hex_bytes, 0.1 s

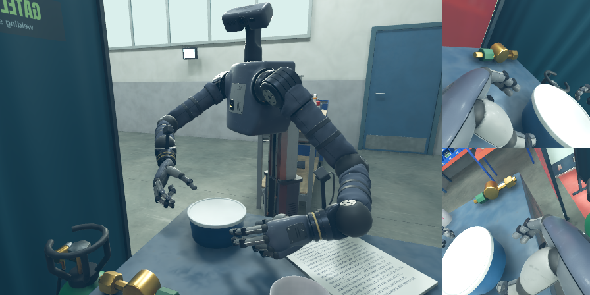R -119 329 734, 73 46 -50, -65 25 -72, 70, tips 15 4 125, 24 89 125, 6 90 125, -10 40 66, -21 39 60. L 58 341 558, -65 40 64, 72 6 69, 71, tips 15 -4 125, 24 -89 126, 7 -90 126, -10 -40 66, -21 -39 60. Camera 1356, 0 25 97, 100 1 0

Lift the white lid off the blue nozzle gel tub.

7E380D84180982E8114438008008008008008008008008008008008008008008007E181680B81D7DD81D426800800800800800800800800800800800800800800800
